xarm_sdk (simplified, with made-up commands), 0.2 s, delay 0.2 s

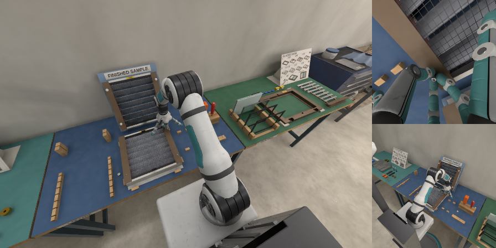R 648 38 67, 0 0 -100, 100 -1 0, 6, tips 0 -10 145, 108 -35 133, 7 9 146, -7 9 146, -109 -35 133. Base. Camera 14 156 845, 59 -26 -77, -40 -92 0
arm.set_servo_cartesian([647.6, 38.1, 66.6, -179.9, 0.0, 89.7])
arm.set_gripper_position(30)
arm.move_thumb(0.0, -10.2, 145.4)
arm.move_index(108.2, -35.4, 133.4)
arm.move_middle(6.8, 8.6, 145.6)
arm.move_ring(-7.0, 8.8, 145.9)
arm.move_little(-108.7, -35.1, 133.1)
base.move(0.0, 0.0, 0.0)

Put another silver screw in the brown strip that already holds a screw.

arm.set_servo_cartesian([647.4, 38.1, 66.7, -179.9, 0.0, 89.7])
arm.set_gripper_position(64)
arm.move_thumb(0.0, -13.3, 146.4)
arm.move_index(111.9, -36.5, 129.7)
arm.move_middle(8.2, 10.9, 146.6)
arm.move_ring(-8.0, 11.0, 146.8)
arm.move_little(-112.4, -36.3, 129.4)
base.move(0.1, 0.2, 0.0)
